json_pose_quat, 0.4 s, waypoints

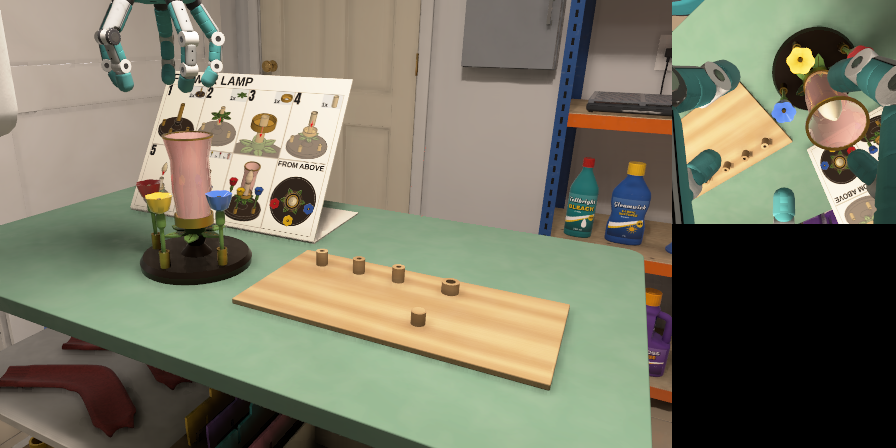R 559 140 286, 0 0 -100, 100 -9 0, 99, tips 0 -57 146, 54 -17 147, 34 46 146, -34 47 146, -54 -18 146. Base. Camera -17 -339 338, 87 36 -33, 38 -92 1
{"arm": {"position": [0.559, 0.140, 0.286], "rotation": [0.001, -0.739, -0.674, -0.002], "gripper": 0.099, "thumb": [0.000, -0.057, 0.146], "index": [0.054, -0.017, 0.147], "middle": [0.034, 0.046, 0.146], "ring": [-0.034, 0.047, 0.146], "little": [-0.054, -0.018, 0.146]}, "base": [0.000, 0.000, 0.000]}

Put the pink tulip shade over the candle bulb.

{"done": true}
